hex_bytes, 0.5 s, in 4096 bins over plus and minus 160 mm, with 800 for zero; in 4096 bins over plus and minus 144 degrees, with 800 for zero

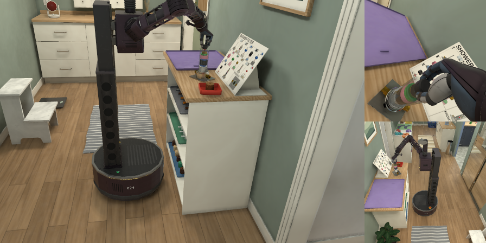R 154 397 1762, -1 100 0, 71 1 70, 24, tips 12 21 104, 20 57 105, 5 59 105, -8 35 49, -18 34 44. Base. Camera 1463, 2 46 89, 100 -5 0

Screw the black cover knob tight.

7FB8177FF7FE804AADE2A7FC73885C80986182280686882E7FF8077F27FE80C7FD800800800
